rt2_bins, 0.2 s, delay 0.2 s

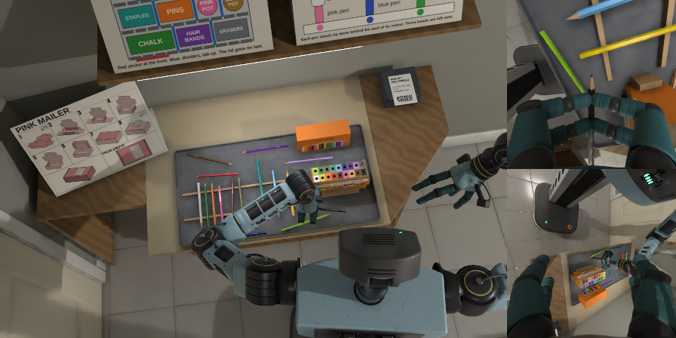R 319 -188 374, -23 55 -80, -12 80 59, 112, tips 19 -66 131, 19 66 131, -19 66 131, -19 -66 131. L 379 136 61, 0 -13 -99, 99 -11 2, 0, tips 19 7 108, 19 -7 108, -19 -7 108, -19 7 108. Base. Camera -169 115 1729, 38 12 -92, 6 -99 -10

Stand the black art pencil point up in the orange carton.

0 128 128 128 128 128 128 0 128 128 128 128 128 128 128 128 128 128 128 128 132 121 156 107 110 87 255 128 128 128 128 128 128 128 128 128 128 128 128 128 128 128
